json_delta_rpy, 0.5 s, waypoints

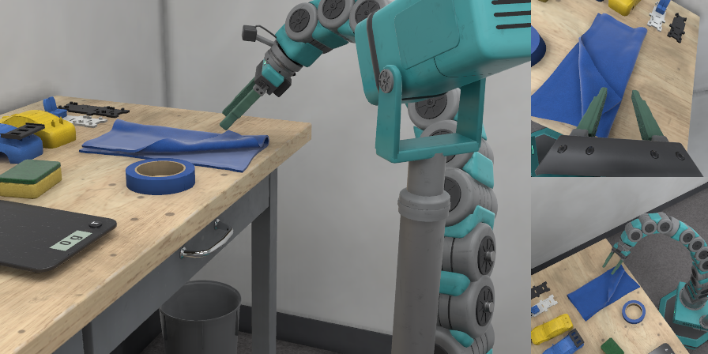R 579 160 953, 39 56 -73, 89 -42 15, 46. Camera -732 643 1325, 87 -37 -33, -39 -92 0

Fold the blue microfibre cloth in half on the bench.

{"arm": {"position": {"x": 0.3, "y": 0.0, "z": -21.5}, "rotation": {"roll": 0.0, "pitch": -0.1, "yaw": -0.1}}}
